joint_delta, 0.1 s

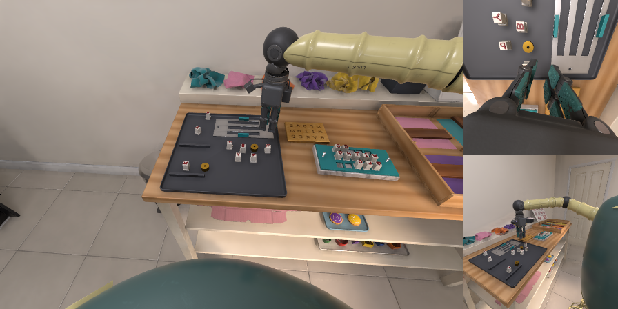R joints 108 18 82 101 106 85 -10, 661 115 938, 0 -1 -100, 100 3 0, 24. Torso joints 505. Camera 124 29 1353, 63 26 -73, 37 -93 0

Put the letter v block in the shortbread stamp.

R504441500469506486560500
